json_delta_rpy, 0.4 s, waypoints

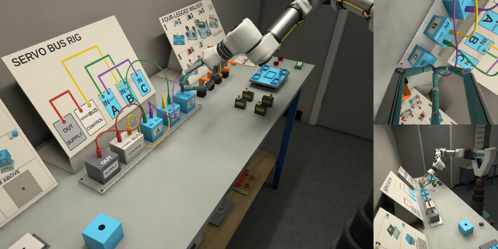R 678 -170 110, 70 0 -71, 71 1 70, 8, tips 0 -18 200, 7 1 195, -6 2 195. Base. Camera 215 674 610, 39 -72 -57, -88 -47 -1

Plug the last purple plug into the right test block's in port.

{"arm": {"position": {"x": -1.8, "y": -0.1, "z": -7.5}, "rotation": {"roll": 0.0, "pitch": 0.1, "yaw": 0.0}, "grip": 0.04, "thumb": {"thumb_x": 0.0, "thumb_y": -0.1, "thumb_z": 0.0}, "index": {"index_x": -12.8, "index_y": -1.9, "index_z": -4.8}, "middle": {"middle_x": 12.7, "middle_y": -2.9, "middle_z": -5.0}}, "base": {"forward": 0.0, "left": -0.1, "turn_left": 0.0}}
